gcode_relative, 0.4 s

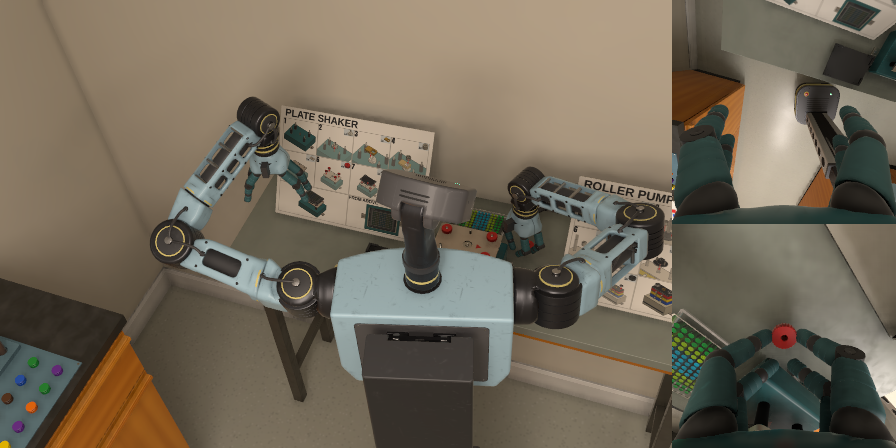R 481 -206 38, 0 0 -100, -84 -54 0, 21, tips 19 -18 131, 19 19 132, -19 11 129, -19 -14 130. L 379 347 345, 0 0 -100, 0 -100 0, 112, tips 19 66 131, 19 -66 131, -19 -66 131, -19 66 131. Base. Camera -830 -96 1638, 64 17 -75, 12 -99 -12

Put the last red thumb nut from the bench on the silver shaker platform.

T1 G91 G1 X-0.1 Y-0.4 Z25.8 A0.0 B0.0 C0.0 S6.5
